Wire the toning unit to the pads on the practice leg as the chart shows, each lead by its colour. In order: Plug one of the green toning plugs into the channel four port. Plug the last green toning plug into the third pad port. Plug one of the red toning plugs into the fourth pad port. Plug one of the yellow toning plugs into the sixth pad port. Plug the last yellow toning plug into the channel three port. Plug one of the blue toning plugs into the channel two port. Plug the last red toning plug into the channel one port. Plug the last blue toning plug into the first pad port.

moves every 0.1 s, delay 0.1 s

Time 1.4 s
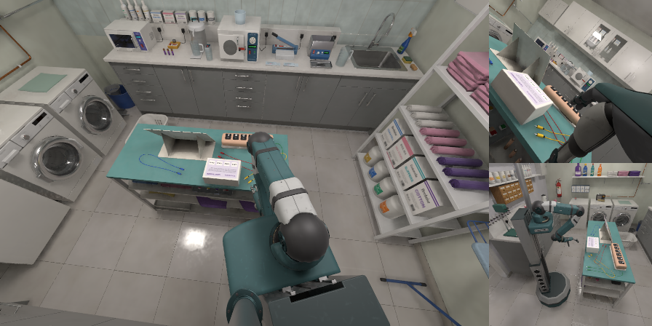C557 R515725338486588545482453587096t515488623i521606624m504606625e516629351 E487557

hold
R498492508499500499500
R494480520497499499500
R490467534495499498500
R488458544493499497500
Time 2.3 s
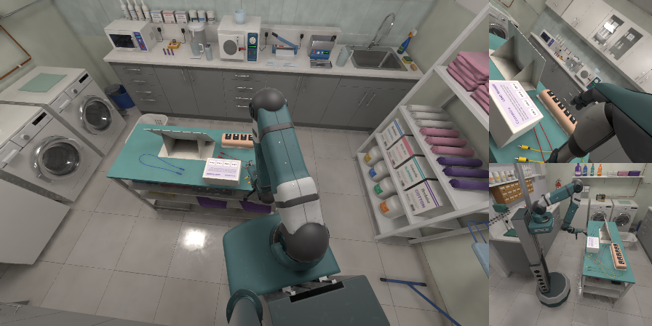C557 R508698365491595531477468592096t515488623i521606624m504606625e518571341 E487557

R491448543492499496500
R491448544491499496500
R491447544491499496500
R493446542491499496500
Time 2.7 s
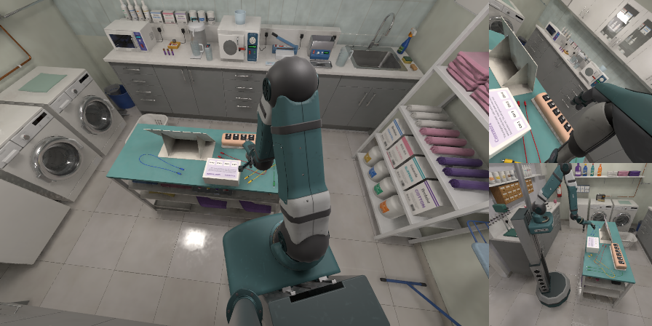C557 R504674384497598518474482595096t515488623i521606624m504606625e524547320 E487557

R494446542491499496500
R495447544491499496500
R496448544491499496500
R498448544491499496500
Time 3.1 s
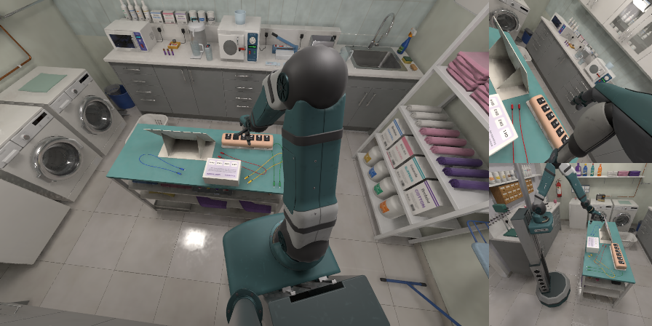C557 R502652402503600506472495596096t515488623i521606624m504606625e527541310 E487557

R498444540491499496500
R497439534490499496500
R498434524490499496500
R500431514489498496500
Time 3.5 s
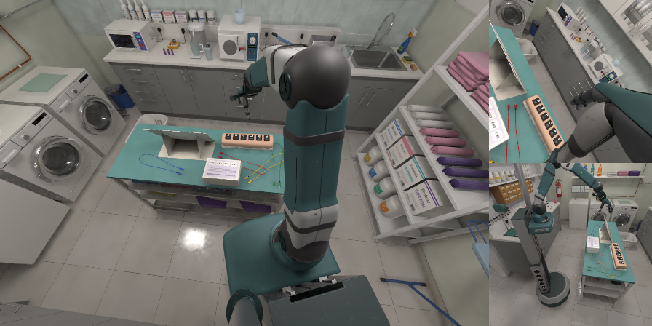C557 R501630413507600493471508595096t515488623i521606624m504606625e527541311 E487557

R503433506490498496500
R504440501490499497500
R504451498491499497500
R503463497493499498500
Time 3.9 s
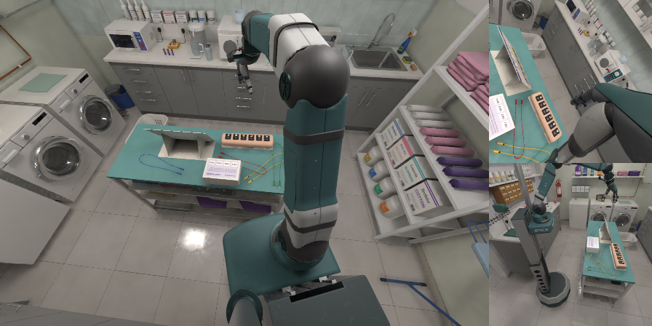C557 R503605414512597480470523593096t515488623i521606624m504606625e527542312 E487557

R502478498496499499500
R501491499498500499500
R500498499
hold
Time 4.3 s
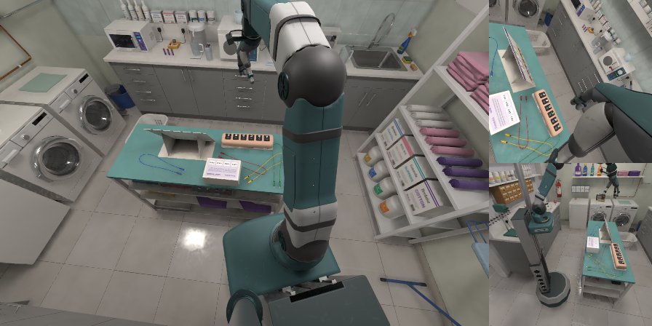C557 R503599413514596477469526591096t515488623i521606624m504606625e527542313 E487557

hold
R500501500500500500500
R500504500e500504501
R501509500e500509500
R500513500e500514500
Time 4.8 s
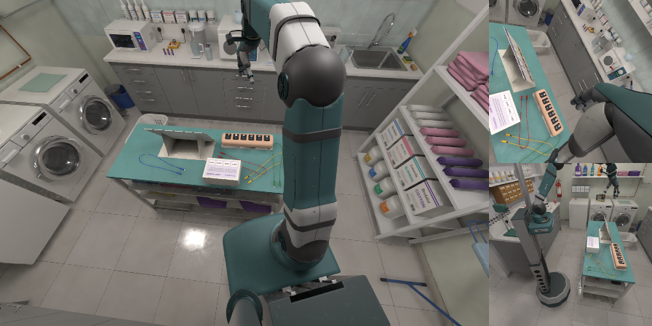C557 R503599413514596477469526591096t515488623i521606624m504606625e527542313 E487557

R500516500e500517500
R500520500e500520500
R500524500e500522500
R500527500e500523500
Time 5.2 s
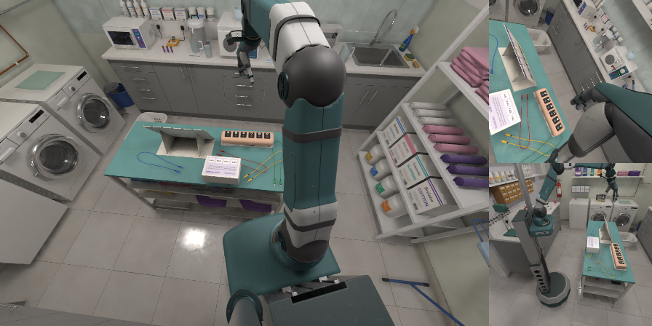C557 R503600413514596477469526591096t515488623i521606624m504606625e527541313 E487557

R500527500e500523500
R500525500e500523500
R500523500e500523500
R500522500e500523500
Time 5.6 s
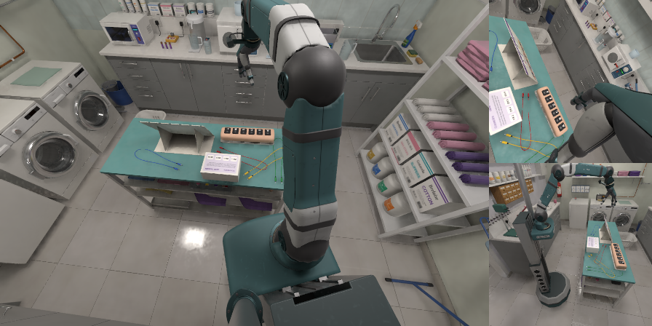C557 R503601413514596477469526591096t515488623i521606624m504606625e527541313 E487557

R500522500e500523500
R500522500e500523500
R501523500e500523500
R501523500e500523500
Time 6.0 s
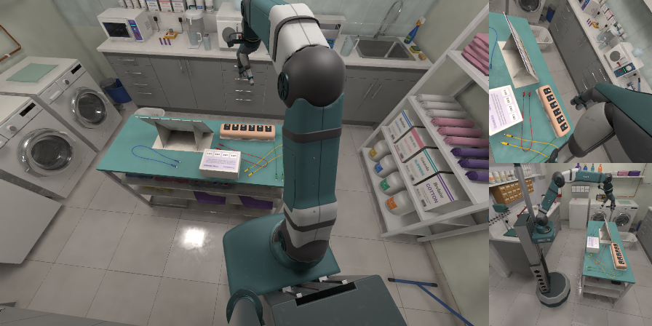C557 R503601413514596477469526591096t515488623i521606624m504606625e527542313 E487557

R500522500e500523500
R500522500e500523500
R500523500e500523500
R500523500e500523500
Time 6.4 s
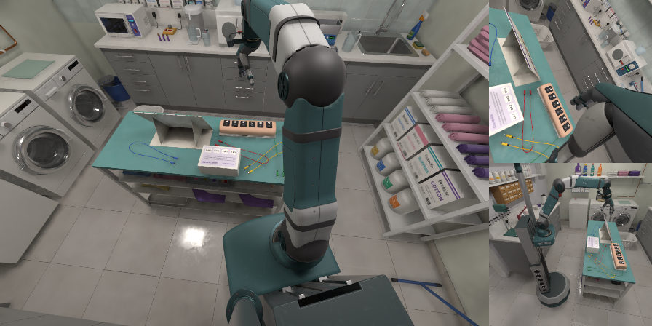C557 R503601413514596477469526591096t515488623i521606624m504606625e527541313 E487557

R500523500e500523500
R500522500e500523500
R500522500e500523500
R500522500e500523500
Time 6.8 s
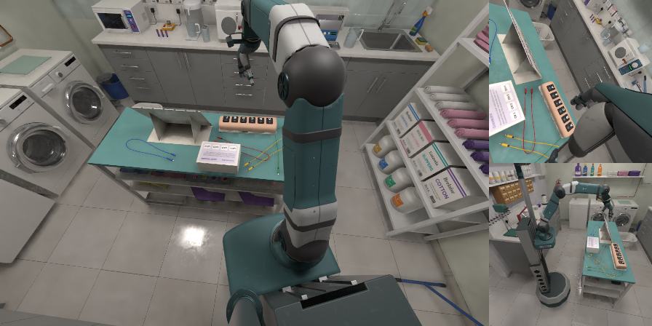C557 R503601413514596477469526591096t515488623i521606624m504606625e527542313 E487557

R500523500e500523500
R500523500e500523500
R500523500e500523500
R500522500e500523500
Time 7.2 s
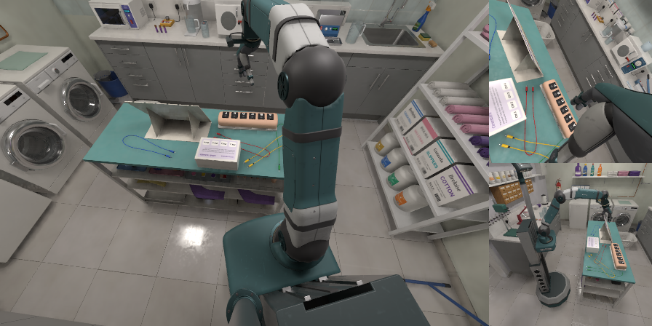C557 R503601413514596477469526591096t515488623i521606624m504606625e527542313 E487557

R500522500e500523500
R500523500e500523500
R500523500e500523500
R500523500e500523500
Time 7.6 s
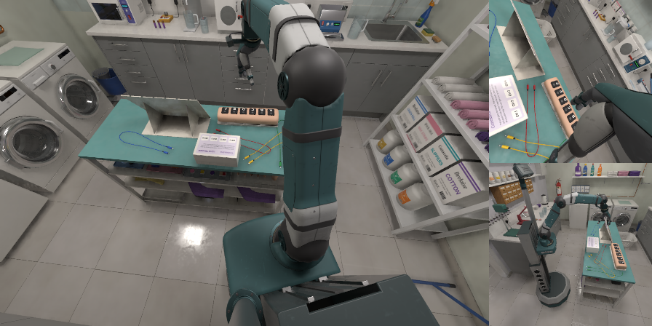C557 R503601413514596477469526591096t515488623i521606624m504606625e527541313 E487557

R501522500e500523500
R501520500e500523500
R500516500e500522500
R500512500e500516500
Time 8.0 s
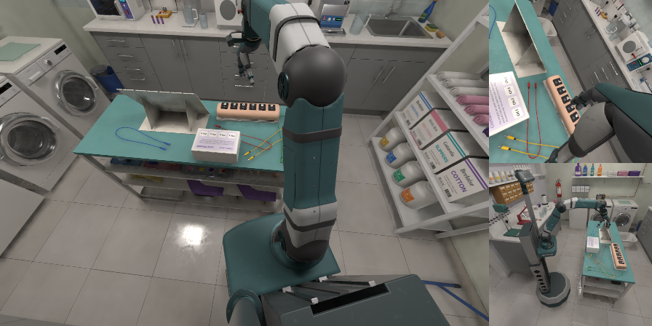C557 R503600413514596477469526591096t515488623i521606624m504606625e527542313 E487557

R500508500e500509500
hold
hold
hold
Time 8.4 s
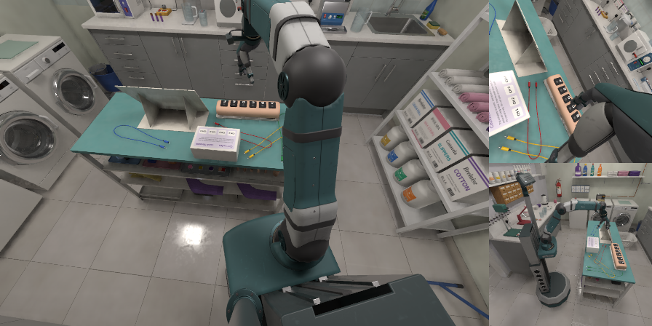C557 R503599413514596477469526591096t515488623i521606624m504606625e527542313 E487557

B500500501
B502500507
B504500515
B507500524
R499501500 B509500532
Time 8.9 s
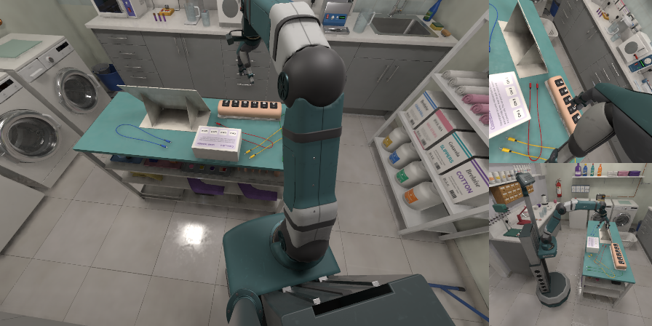C557 R503599413514596477469526591096t515488623i521606624m504606625e527542313 E487557

R499500499 B512500541
B514501549
R499500500 B516501556
B518501561
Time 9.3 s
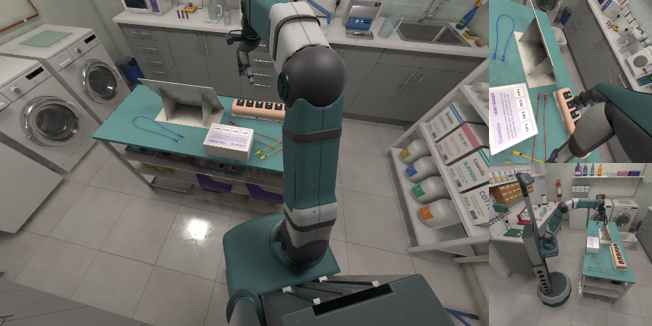C557 R503599413513596477469526591096t515488623i521606624m504606625e527542313 E487557

B520501567
B521501573
R499500500 B522502578
B523502582
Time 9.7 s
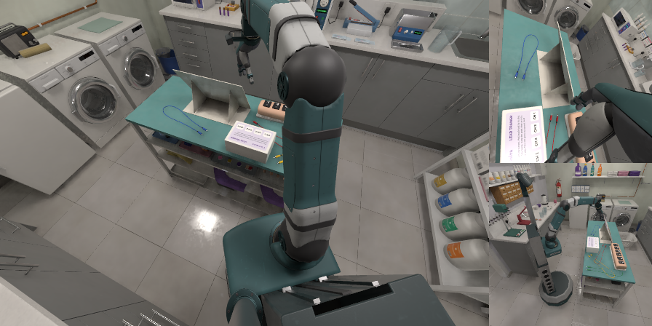C557 R503599413513596477469526591096t515488623i521606624m504606625e527542313 E487557

R499500500 B524502584
B525502585
B525502586
B525502587
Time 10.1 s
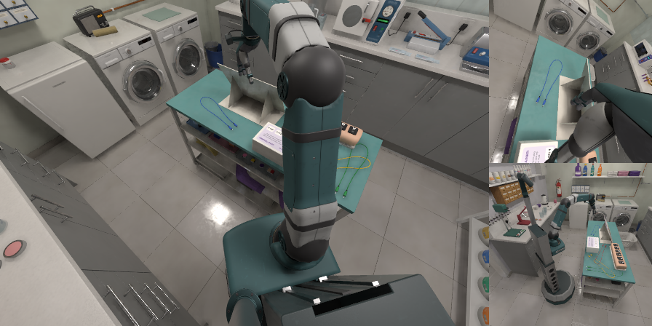C557 R503599413513596477469526591096t515488623i521606624m504606625e525542314 E487557

B525502587
B525502585
B524502583
B523502580
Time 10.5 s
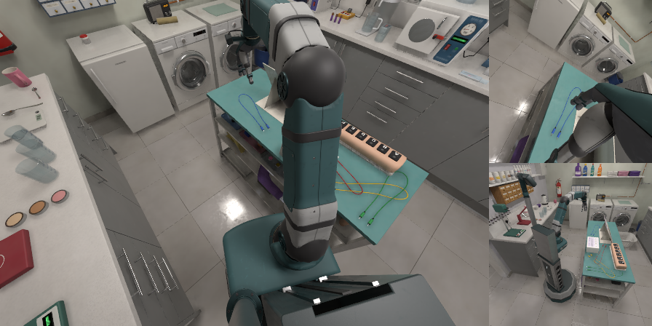C557 R503599413513596477469527591096t515488623i521606624m504606625e527542313 E487557

B522502575
B521502570
B519502565
B517501559
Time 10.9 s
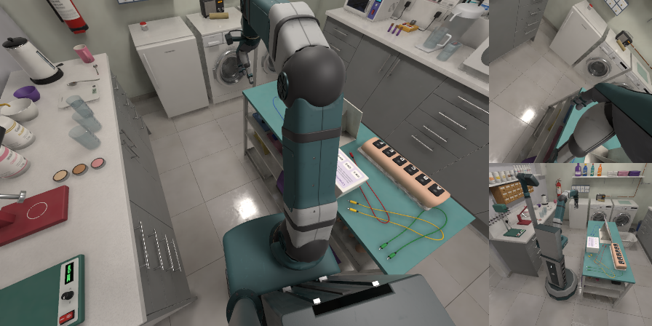C557 R503599413513596477469527591096t515488623i521606624m504606625e525542314 E487557

B515501552
R501500499 B513501545
R501500500 B510501538
B508501529
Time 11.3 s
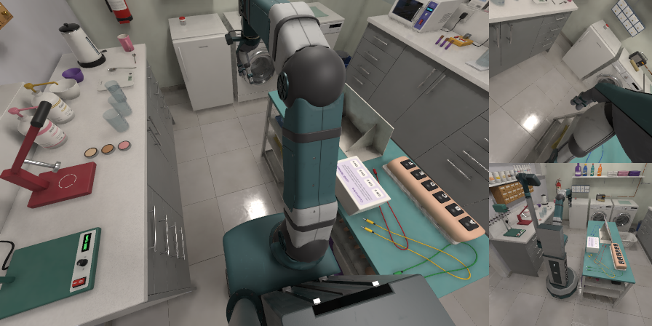C557 R503599413514596477469527591096t515488623i521606624m504606625e526542313 E487557

B506501521
R501500500 B504501512
B503501505
B507501501
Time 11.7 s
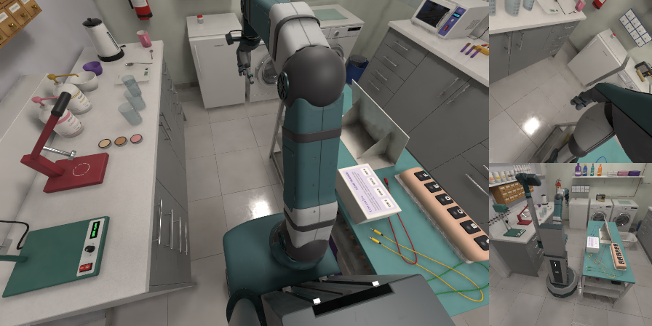C557 R503599413514596477469527591096t515488623i521606624m504606625e527542313 E487557

B516501500
B527501498
B537500496
B546500495
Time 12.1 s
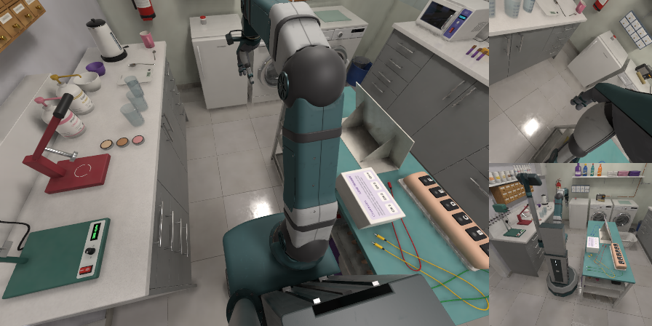C557 R503599413514596477469526591096t515488623i521606624m504606625e527542314 E487557

R501500501 B554500496
B560500497
B566500497
B569500497
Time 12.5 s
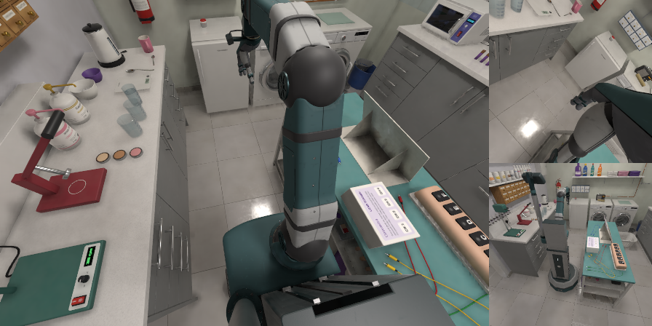C557 R503599413514596477469526591096t515488623i521606624m504606625e526542317 E487557

B572499497
B573499497
B573499499
B570500501
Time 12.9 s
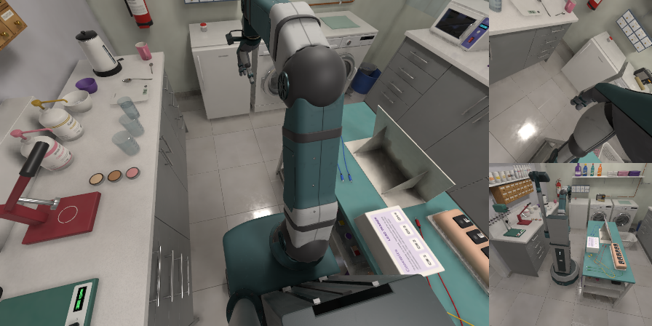C557 R503599413514596477469526591096t515488623i521606624m504606625e527542313 E487557

B566500501
B561499500
B554499499
B546499501
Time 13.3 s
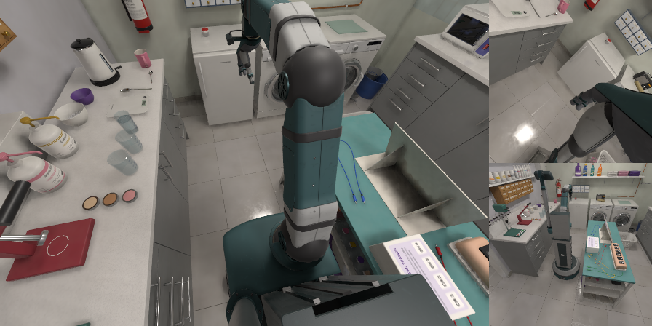C557 R503599413514596477469527591096t515488623i521606624m504606625e527542316 E487557

B537500502
B528500502
B518500501
hold
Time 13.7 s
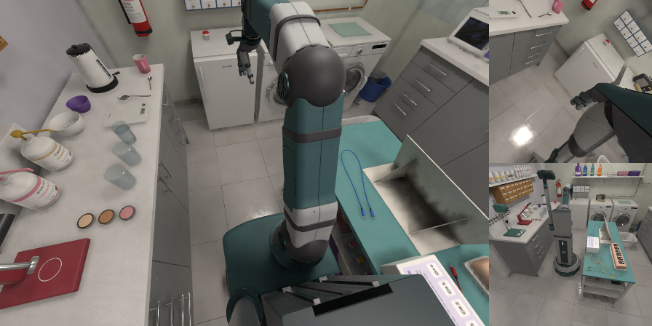C557 R503599413514596477469527591096t515488623i521606624m504606625e527542314 E487557

B502500497
B500500492
B501500484
B502499477
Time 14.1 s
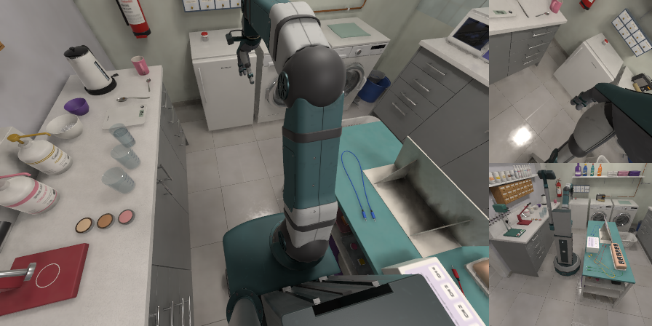C557 R503599413514596477469526591096t515488623i521606624m504606625e528542314 E487557

R501500500 B504499470
R501500500 B504499464
B505499457
B505499451
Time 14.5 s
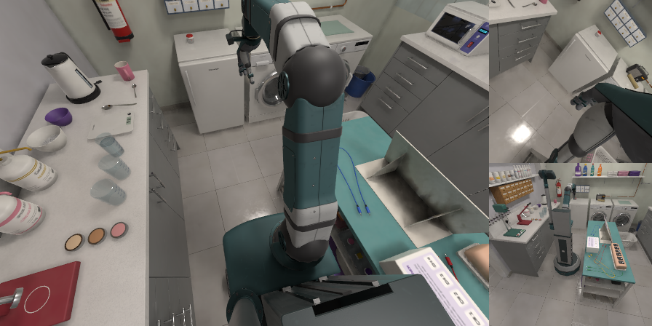C557 R504599413514596477469526591096t515488623i521606624m504606625e527542313 E487557

R501500500 B506499445
B506499440
B507499435
B507499430
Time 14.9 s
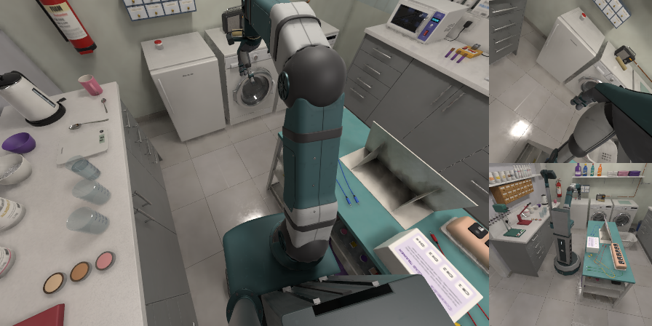C557 R504599413514596477469526591096t515488623i521606624m504606625e529542314 E487557

R501500500 B508499426
B508499422
B509499419
B509499416
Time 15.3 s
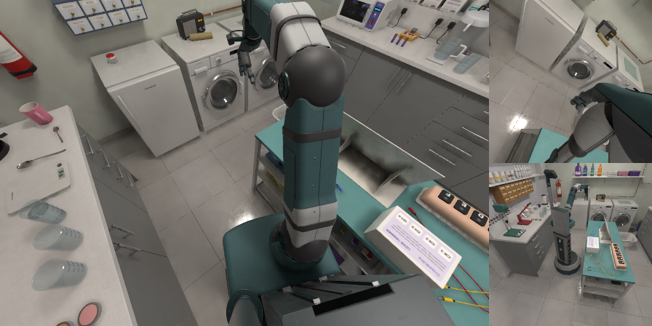C557 R504599413514596477469526591096t515488623i521606624m504606625e527542313 E487557

B509499415
B509499413
R501499500 B509499411
B510499410
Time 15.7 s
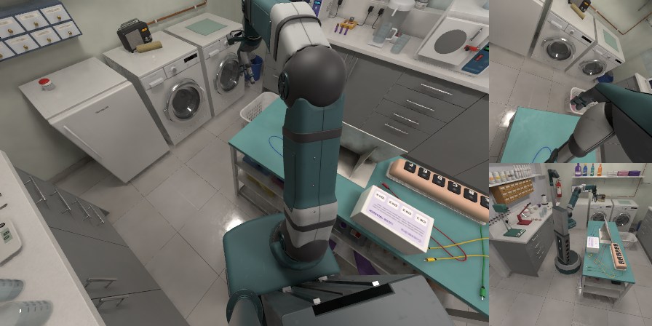C557 R504599413514596477469526591096t515488623i521606624m504606625e529542314 E487557

B510499410
B509499411
B509499413
B509499414
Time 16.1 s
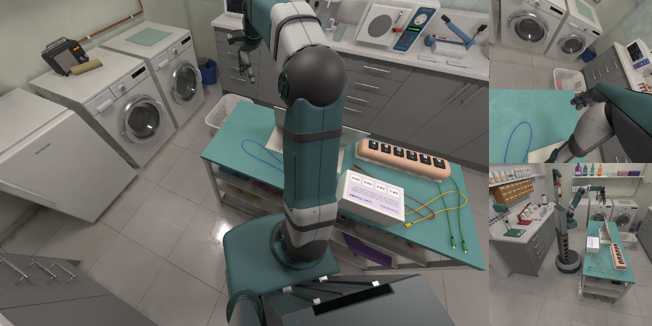C557 R504599413514596477469527591096t515488623i521606624m504606625e527542313 E487557

B509499416
B508499419
B508499422
B508499425
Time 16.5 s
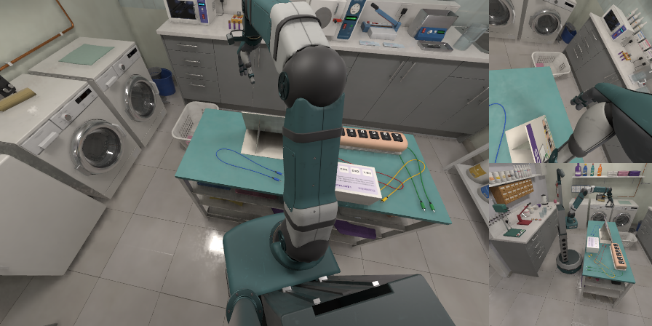C557 R504599413514596477469527591096t515488623i521606624m504606625e527542313 E487557

B507499430
B506499435
R500500499 B506499440
B506499444
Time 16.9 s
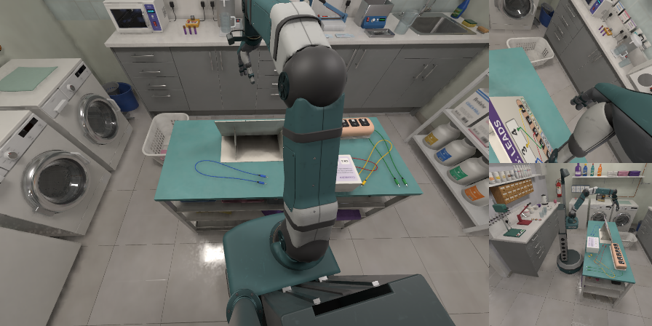C557 R504599413514596477469526591096t515488623i521606624m504606625e527542314 E487557

B505499451
B504499457
R500499499 B504499463
B503499469
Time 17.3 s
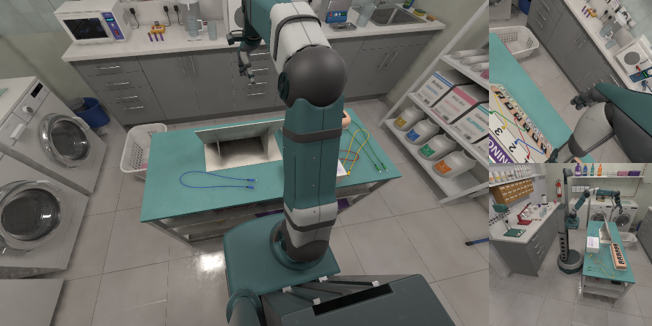C557 R504599413514596477469526591096t515488623i521606624m504606625e528542314 E487557

R499500501 B502499476
R499500500 B501499483
R499500499 B501499490
hold
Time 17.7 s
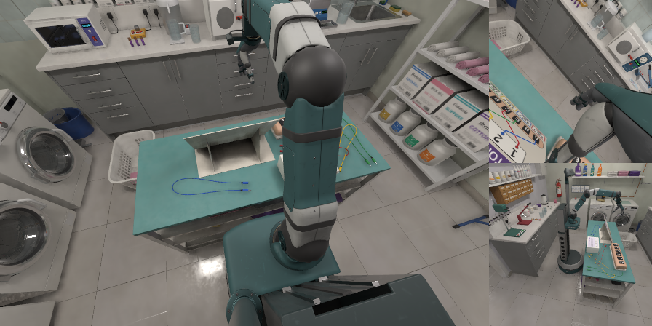C557 R503599413514596477469526591096t515488623i521606624m504606625e527542313 E487557

hold
hold
hold
hold
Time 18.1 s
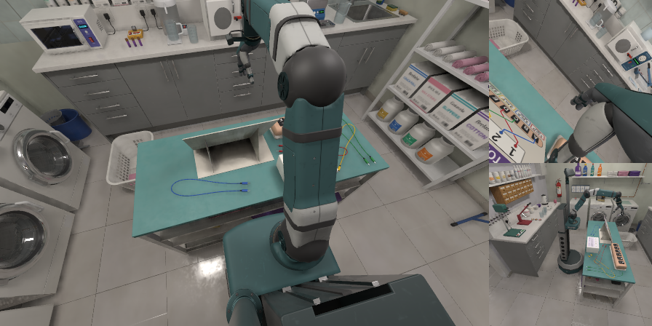C557 R503599413514596477469526591096t515488623i521606624m504606625e527542313 E487557

B500500500 E499500
E486497
E462492
E437486
E428484
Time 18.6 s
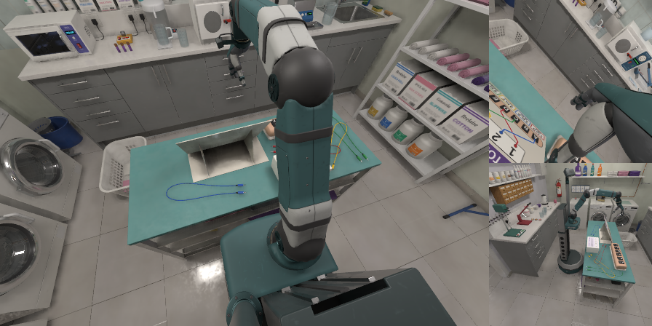C556 R483600412516596478459526587096t515488623i521606624m504606625e518543316 E481556

E442487
hold
hold
hold
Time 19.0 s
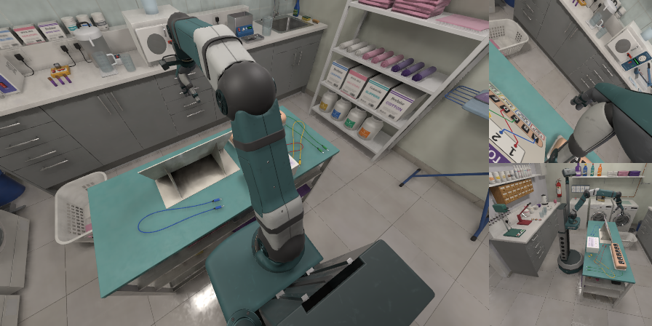C553 R447601404520596482443526578096t515488623i521606624m504606625e501544317 E470553

hold
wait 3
Rm500497500
Ri498500500m500480498
Ri496500500m500453483
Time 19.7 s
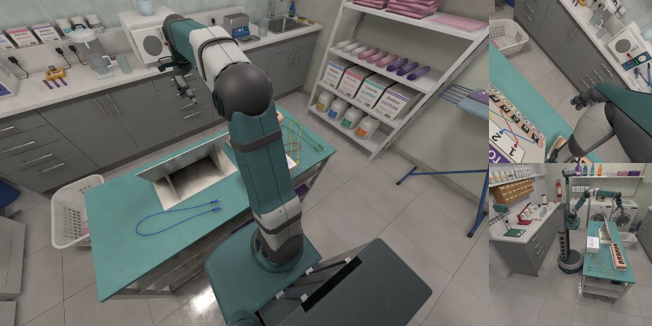C553 R446601404520596482442526577096t515488623i521606624m504599625e500544317 E469553

Ri495500500m502445459
Rm502463455
Ri498500500m502486469
hold
